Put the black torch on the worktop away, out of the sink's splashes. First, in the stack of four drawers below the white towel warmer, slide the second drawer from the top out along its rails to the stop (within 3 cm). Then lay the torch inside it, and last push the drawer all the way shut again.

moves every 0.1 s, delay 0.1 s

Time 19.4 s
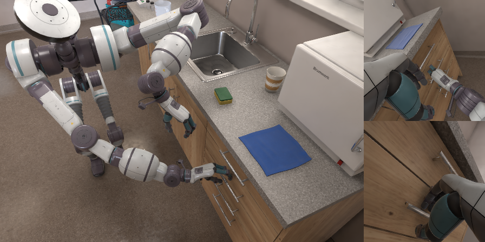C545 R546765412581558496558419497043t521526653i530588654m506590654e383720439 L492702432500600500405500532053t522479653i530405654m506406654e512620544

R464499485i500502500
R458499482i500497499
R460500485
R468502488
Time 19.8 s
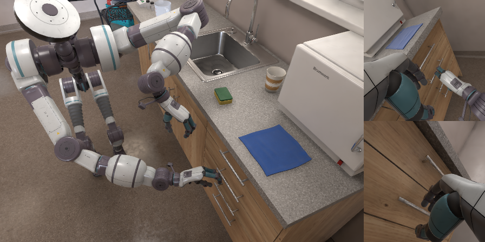C545 R531765406581559495559419497045t521526653i530592655m506590654e367727428 L492702432500600500405500532053t522479653i530405654m506406654e512620544

R478501491
R489500495
hold
R500500500
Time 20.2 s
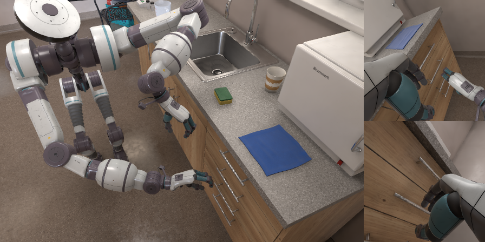C545 R523765403581559496559419497044t521526653i530591654m506590654e356730422 L492702432500600500405500532053t522479653i530405654m506406654e512620544

hold
R499500500
hold
hold
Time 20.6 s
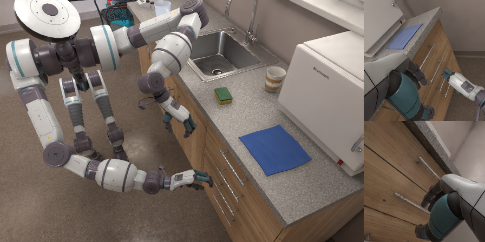C545 R523765403581559496559419497044t521526653i530591654m506590654e355729422 L492702432500600500405500532053t522479653i530405654m506406654e512620544

hold
hold
hold
hold
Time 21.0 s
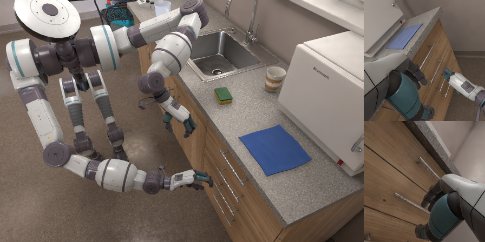C545 R523765403581559496559419497044t521526653i530591654m506590654e355729422 L492702432500600500405500532053t522479653i530405654m506406654e512620544

hold
hold
hold
hold
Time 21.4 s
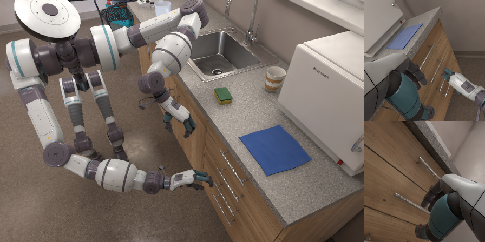C545 R523765403581559496559419497044t521526653i530591654m506590654e355729422 L492702432500600500405500532053t522479653i530405654m506406654e512620544

done
